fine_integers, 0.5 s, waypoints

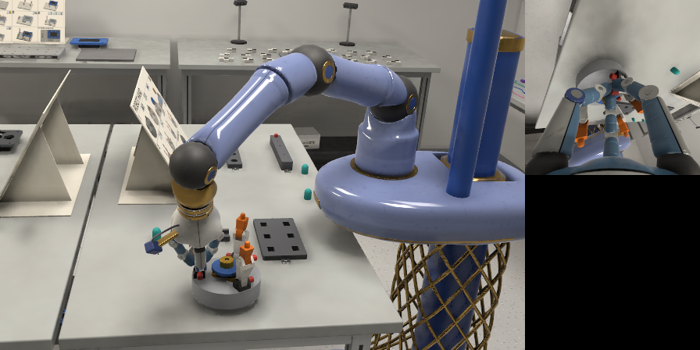R 515 318 934, -5 -41 -91, 10 -91 40, 8, tips 0 -10 146, 12 0 146, -13 4 146. Base. Camera 559 1310 1526, -14 -91 -39, -99 14 4
51473,31781,93382,27180,1147,-1009,773,0,-950,14648,1247,-3,14560,-1313,365,14567,0,0,0

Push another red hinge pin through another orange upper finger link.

51552,31626,93427,27158,1120,-991,2188,0,-1965,14605,1728,844,14612,-1590,807,14663,0,3,3
